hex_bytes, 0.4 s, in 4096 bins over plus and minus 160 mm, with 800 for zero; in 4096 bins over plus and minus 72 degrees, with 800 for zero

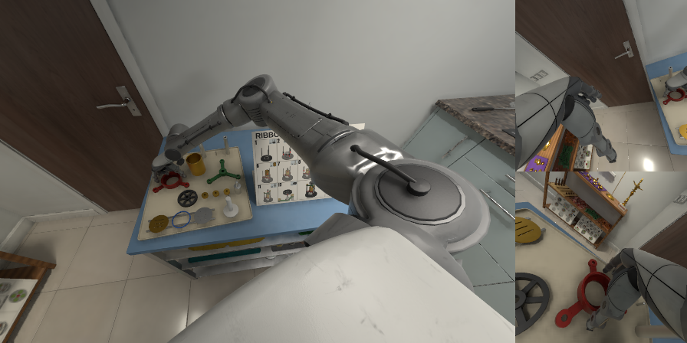R -384 610 459, 0 100 0, -98 0 -19, 68, tips 9 -6 134, 16 108 135, 7 47 80, -11 44 71. L -558 176 175, 0 100 0, 57 0 -82, 104, tips 9 10 133, 25 -112 135, 7 -113 135, -11 -113 131. Base. Head -35 50. Camera 640, 0 77 63, 100 0 0

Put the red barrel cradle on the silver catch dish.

80080080080080080072581585C802803784802800800800800800800800800800800800800000800800800800800800800800800800800800800800800800800
